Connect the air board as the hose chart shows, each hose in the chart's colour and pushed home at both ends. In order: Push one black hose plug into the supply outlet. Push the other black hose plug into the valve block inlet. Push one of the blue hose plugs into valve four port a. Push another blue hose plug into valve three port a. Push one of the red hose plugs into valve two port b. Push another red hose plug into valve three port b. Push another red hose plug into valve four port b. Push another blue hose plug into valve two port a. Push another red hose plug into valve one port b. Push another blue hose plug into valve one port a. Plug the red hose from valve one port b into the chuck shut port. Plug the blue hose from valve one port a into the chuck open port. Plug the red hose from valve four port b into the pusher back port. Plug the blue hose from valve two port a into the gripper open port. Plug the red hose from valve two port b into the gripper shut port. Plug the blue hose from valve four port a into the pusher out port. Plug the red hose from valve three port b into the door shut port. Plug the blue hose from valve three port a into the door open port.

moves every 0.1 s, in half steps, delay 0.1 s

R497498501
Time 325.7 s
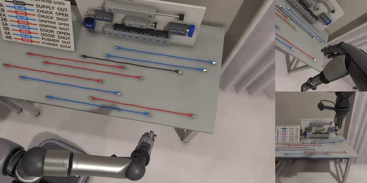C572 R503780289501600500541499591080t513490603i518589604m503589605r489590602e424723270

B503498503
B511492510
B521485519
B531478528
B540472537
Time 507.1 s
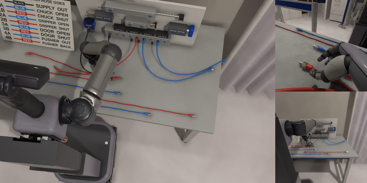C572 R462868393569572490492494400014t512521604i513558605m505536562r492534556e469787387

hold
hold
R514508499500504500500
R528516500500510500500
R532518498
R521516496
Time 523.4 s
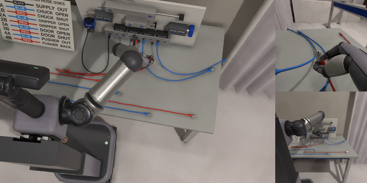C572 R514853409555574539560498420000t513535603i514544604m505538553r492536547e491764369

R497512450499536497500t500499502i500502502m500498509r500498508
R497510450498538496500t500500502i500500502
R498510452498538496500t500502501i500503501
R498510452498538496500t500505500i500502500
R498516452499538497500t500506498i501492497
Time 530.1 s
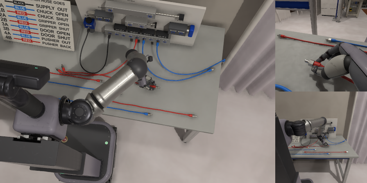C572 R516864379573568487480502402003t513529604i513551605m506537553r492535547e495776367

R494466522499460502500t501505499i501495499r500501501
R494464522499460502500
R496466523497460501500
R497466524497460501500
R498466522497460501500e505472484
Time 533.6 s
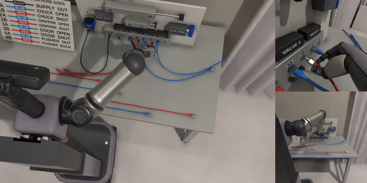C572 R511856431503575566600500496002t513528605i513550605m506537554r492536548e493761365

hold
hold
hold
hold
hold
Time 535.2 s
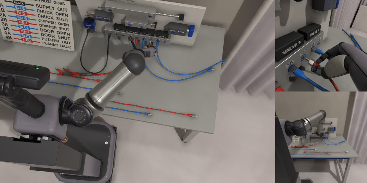C572 R511856431503575566600500496002t513529604i513550605m506537554r492536548e493761365

R500498504490496501500t500507498
R499498509483494501500t500505498i501496499
R500496512485496502500t500505498i501496499r500500499
R499496509t499499502i499502502m499499508r500498507
R500496507i499502502
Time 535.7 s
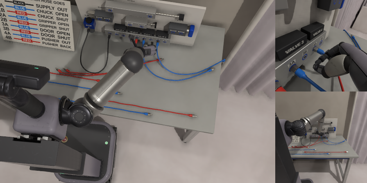C572 R511856433500580560600501499000t513534604i514546605m505536558r492534551e491759367

R501496505t499500502i499500502
R499494506t500503500i500497500
R497492505i501495500
Rt500508498i501493498
R498494503t501514495i502487495m500500498r500500498
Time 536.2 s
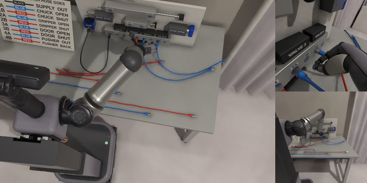C572 R512855434500580560600501499000t513535605i514545606m505536562r492534555e490759367

R500496504t502519492i503482492m500500497
Rr500500497
R498498503m500500497
Rr500500498
Rm501500497r500500498
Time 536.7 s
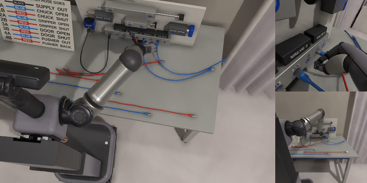C572 R512855435500580560600501499000t511538604i515544606m505536558r492534552e490759368

Rr500500498
Rm500500497r500500498
Rr500500498
Rr500501498
Rm500501499
R496490491498508499500t503511496i501488495m500500501r500500501
R495482481497516501500t502501499i500497498m500500505r500499505
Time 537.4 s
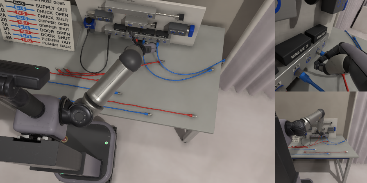C572 R512855434501580560600501498000t511537604i514544605m505537554r492535548e490759368

R493472473497528501500t502490500i499508500m500499507r500500506
R493470468496536502500t501495500i499503500m500500506r500499505
R495478469496540502500t501490500i499509500m500500502r500500503e489484503
R496490472496542502500t500495500i499504500m500500502
R498498473496542502500t500493500i499506500m500501501
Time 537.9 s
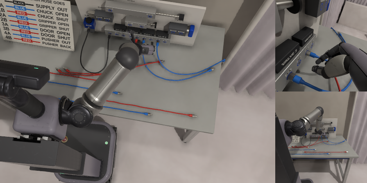C572 R511850428514581556596502472003t513527604i513551605m505536561r492534555e487754368

R498500473496542502500t500496500
R498500473495542501500t500496500i500504500
R498500473495542501500t500497500i500504500
R499498474495542501500
R498498476496542502500t500497500i500503500
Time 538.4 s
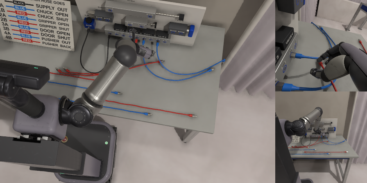C572 R512850422529584546582502443012t512522604i513557605m505537562r492534555e485755371

R498500476497542501500
R500504477497542501500
R505510480496542502500
R510518483496542502500
R515522486496542502500
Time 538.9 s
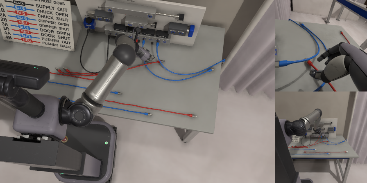C572 R513853417542585531557502418015t512520604i513558605m505537562r492534555e484760374

R517524487496542502500
R517524487496542502500
R517522487496542502500
R516518489497534501500
R511512493497526501500
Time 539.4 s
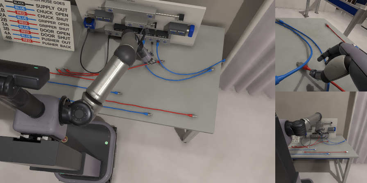C572 R517858414547587516532500405015t512520604i513558605m505537562r492534555e484769377

R506506494
R501502498
R498498499500502500500
R498498499
hold
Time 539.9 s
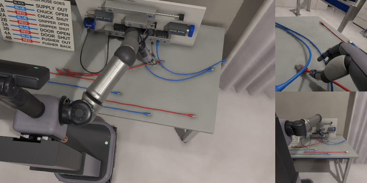C572 R518859413548587512526499403015t512520604i513558605m505537562r492534555e484771377

hold
R503506499
R508514502
R513524505
R516528508
R515526506
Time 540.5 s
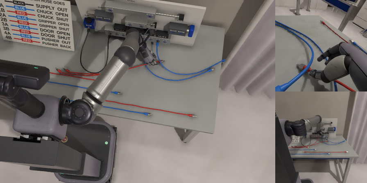C572 R520863414548587512526499403015t512520604i513558605m505537562r492534555e483776379

R511518504
hold
R501502498
R498500499
hold
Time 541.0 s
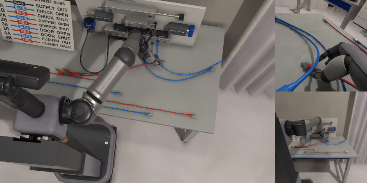C572 R522865415548587512526499403015t512520604i513558605m505537562r492534555e483779379

hold
R503508499501496498500
R510520499502494497500
R512526500
R512524503
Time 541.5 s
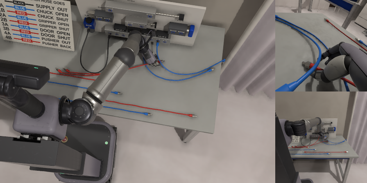C572 R524868415549586514528500404015t512520604i513558605m505537562r492534555e483781379

R508516502
R504510500
hold
hold
hold
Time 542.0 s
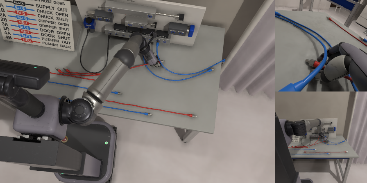C572 R525871415549586514529500404015t512520604i513558605m505537562r492534555e482784380

Rt501504500i500496500
R501498498
Rt500504500i500495500
Rt500504500i500495500
Ri500495500
Rt500503500i500495500
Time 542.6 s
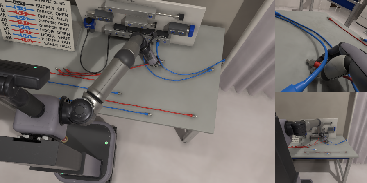C572 R525871415549586514529500404006t513526604i513552605m505537562r492534555e482784380

Rt500503500i501495500
Rt500499500i500498500
Rt500504499i501494498
Rt501509497i502491496m500500497r500500497
Rt501510497i502490496
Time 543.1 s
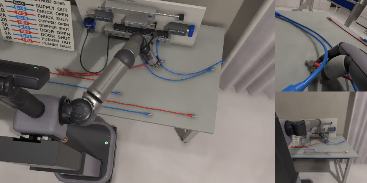C572 R525871415549586514529500404004t513526604i514548605m505537561r492534555e482784380

Rt501511497
Rm500500497r500500498
Rr500500498
Rm500500497r500500498
hold
R497496498m500500498r500500498
R488490497
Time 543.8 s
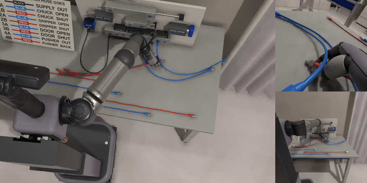C572 R525871415549586514529500404003t513527604i514548605m505537556r492534550e482784380

R475484495499498497500m500500498r500501498
R466478494501490498500
R463476496501482498500
R466474498503472499500m500501498r500501499
R470476499501466498500
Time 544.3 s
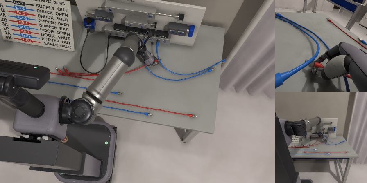C572 R519867415548585521540500408003t513527604i514548605m505538553r492535548e482776379

R475476499504462498500
R477478500504462498500
R480478502504462498500
R483478506502462497500
R486480508502460497500
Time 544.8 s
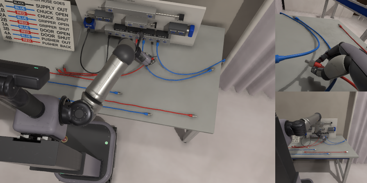C572 R515862416542584535563501422004t513527604i514548605m505538552r492536547e483766377

R488480509504460498500
R489480507504462498500
R489480507504462498500
R488480509504462498500
R489480510504460498500
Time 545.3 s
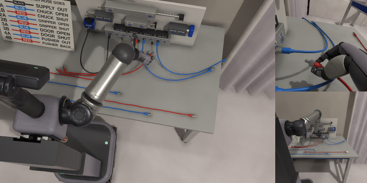C572 R512859419531582548583501444004t513527604i514548605m505538552r492536547e483760374

R492480514502460497500
R494482518504460498500
R497486524504462498500
R497490528504462498500
R500494535502464497500
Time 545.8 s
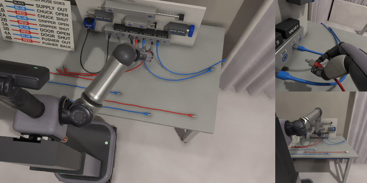C572 R511855424517581557596501471003t513527604i514548605m505538552r492536547e484756372

R501496538502466497500
R504500537503474499500
R505502531
R502500520
R499498509501498498500
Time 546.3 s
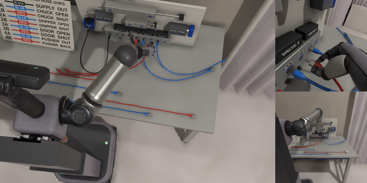C572 R511856431507580560599500488003t513527604i514548605m505538552r492536547e485757372

hold
R498498499
hold
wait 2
R501500503495504501500t501512497i502488496
R502502508490506501500t501512496
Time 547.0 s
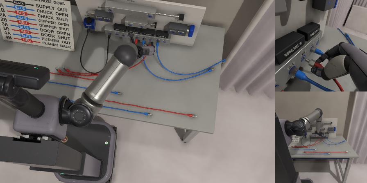C572 R511856431508579560599500488003t513527604i514548605m505538552r492536547e485758372

R501502510492506502500
R499502509t501512496
R499500506
R499498506
R499496506
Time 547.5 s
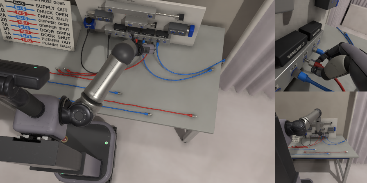C572 R512857433509582557599500485003t513527604i515548605m505538552r492536547e483758374

R499496506
R497496505
R497494505
R496494507
R498494508
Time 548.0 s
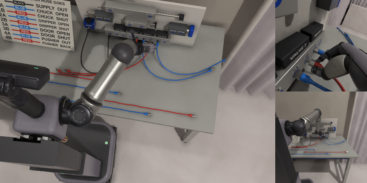C572 R512856434509582556599500485003t513527604i515548605m505538552r492536547e482758374

R497496510
hold
R498498508
hold
hold
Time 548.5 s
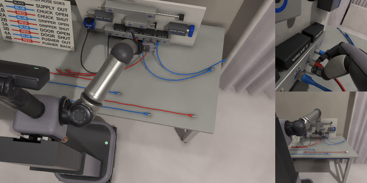C572 R512856435509582556599500484003t513528604i515548605m505538552r492536547e482758375

R499498506t502514495i502484493
R499500509t503522491i503477488m500499501
R498500511t503523490i503476487
R497498512
R497498512503500511500i504477488
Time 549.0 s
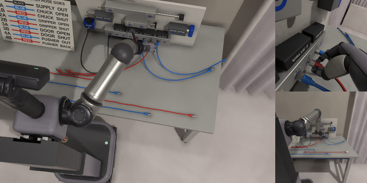C572 R512856435509582556599500484001t512528604i514547605m505537553r492536547e482759375

R500498512503500518500
R499498513502500508500
R496496514500498488500
R494498515496498472500
R492498516497498470500
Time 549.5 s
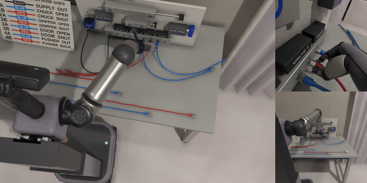C572 R512856436507582557599502484001t511529604i513548605m505537553r492536547e481759376

R494498518498500487500
R497498517502500508500
R499498518502498515500
R500498516503498511500t506522491m500501499
hold
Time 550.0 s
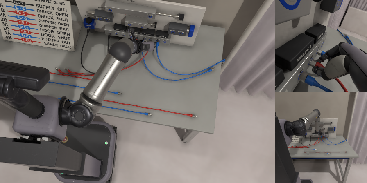C572 R512856437510583556599499484001t511529603i513548605m505537553r492536547e481760376

hold
hold
R497498505
R498500499t504517494i503482492
R498500496t501506498i501493498
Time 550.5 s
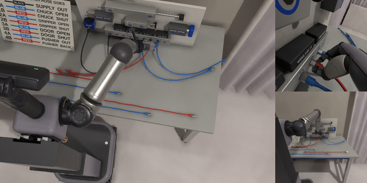C572 R512856437509582556599500484002t513528604i516548605m505538552r492536547e481759376

R498498496t499499500i499501500
R498494496t498498500i498502500
R497494493t499497500i499503500
Rt499496500i499503500
R499494495t500496500i499505499m500499504r500499504
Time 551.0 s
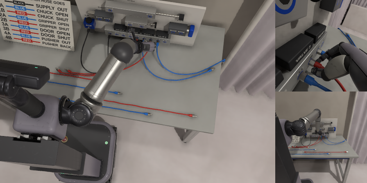C572 R512856436509582556599500485008t512525604i513552606m505538552r492536547e482758375

Rm500498506r500498505
Rt501499500i500503500m500499507r500498505
Rm500500504r500499504
R497496498m500501503r500500503
R494480490m500500502
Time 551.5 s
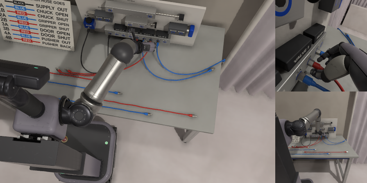C572 R512856436509582556599500485012t512522604i513557605m506537560r492533554e482758375

R490464478500502500500
R473456463501510498500m500500502r500500501
R454460452502522497500t500499501
R433472448503532495500
R421480448505538496500i500501500
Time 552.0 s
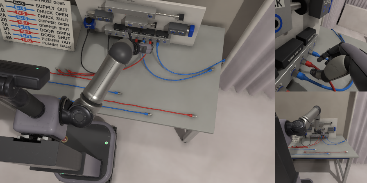C572 R506848428516581556597499474012t512522605i513557605m506537562r492534555e479750372

R417486448505540496500
R416486445505542496500
R416484445503544495500
R415484447503544495500
R413490451503542495500
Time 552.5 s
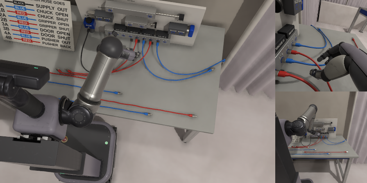C572 R489845417535579551584497446013t512521605i513557605m506537562r492534555e470748377

R409498453504542493500
R406506455506542494500
R401512455505542496500
R400514457505544496500
R400516457505544496500
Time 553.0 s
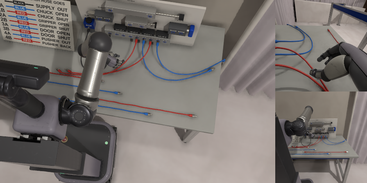C572 R467846406555575538560497420013t512521605i513557605m506537562r492534555e459753384

R401516459505542496500
R401518459503542495500
R401518459503542495500
R404518459505542496500
R411526461505542496500
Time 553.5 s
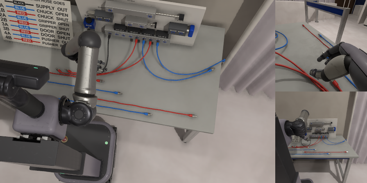C572 R448849397566572523535498406013t512521605i513557605m506537562r492534555e447762389

R422536463505542496500
R431548468505542496500
R441556474505542496500
R462560477505542496500
R488560481505540496500
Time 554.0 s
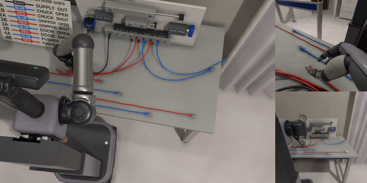C572 R433861390573568501500501400013t512521605i513557605m506537562r492534555e440775392

R512552488504532498500
R525542494504524498500
R523524497
hold
hold
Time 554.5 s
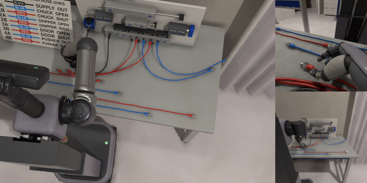C572 R437868388574567492486503401013t512521605i513557605m506537562r492534555e443782392

hold
hold
R514508497500506500500
R528518496500510500500
R531520495
R524516495
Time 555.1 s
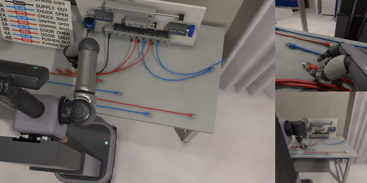C572 R441870388573567489482503402013t512521605i513557605m506537562r492534555e446783392

R511512497
R504510498
hold
R498504499
hold
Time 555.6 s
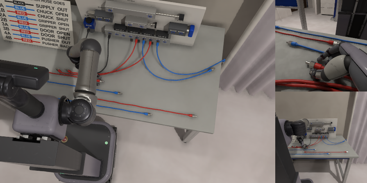C572 R442872387573567489482503402013t513521605i513557605m506537562r492534555e446784392

Rt500506499i499496500
hold
R500506500t499506500i499496500
R502510501t500504500i500495500
R501512503t500504500i500494500
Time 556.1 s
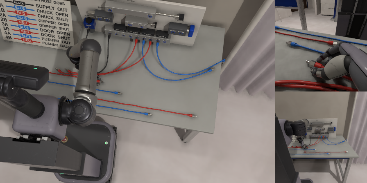C572 R442872387573567488482502402006t513527605i513555606m506537562r492534555e446785392

Rt500505500i500494500
R502512504t499501500i499493500
Rt499504499i499493498
Rt500510497i501487496m500500498r500500498
Rt500514496i501485495m500500497
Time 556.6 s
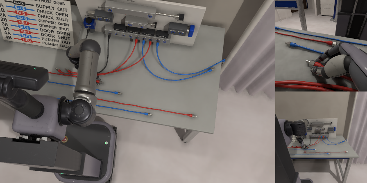C572 R442872387574567488482502402003t514529605i514552607m506537562r492534555e446785392

Rr500500497
Rm500500497
Rr500500498
Rm500500497r500500498
R507500504
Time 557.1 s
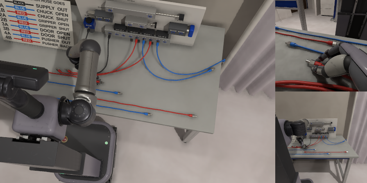C572 R442872387574566488482502402001t514530605i514551607m506537557r492534552e446785392

R514482504m500500497r500500498
R534468502
R560462494499496502500t501510497i502487496m500500498r500500498
R583464486499492502500t501507498i501491497r500501498
R598470484499488502500t501506498r500501499
